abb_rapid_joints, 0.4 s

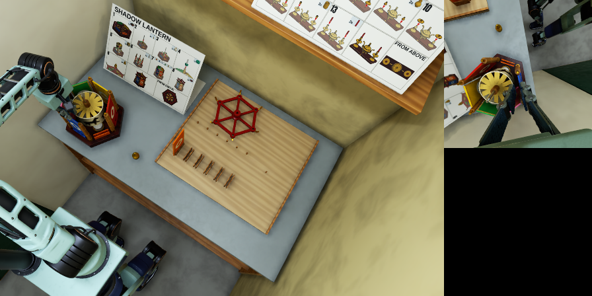R joints -88 32 -58 100 30 65 107, 369 337 226, 0 0 -100, -100 -5 0, 14. Torso joints 378. Base. Camera 156 -275 1321, 34 9 -93, 53 -84 12
MoveAbsJ [-88.1,32.5,-58.4,100.0,30.2,65.1,107.3], vmax, fine, tool0;
g_MoveTo 14.0;
Set_torso [378.3];
Set_base [0.0,0.0,0.0];

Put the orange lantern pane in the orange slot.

MoveAbsJ [-74.7,25.7,-54.7,104.6,23.6,62.3,72.8], vmax, fine, tool0;
g_MoveTo 19.0;
Set_base [0.0,-0.1,0.0];
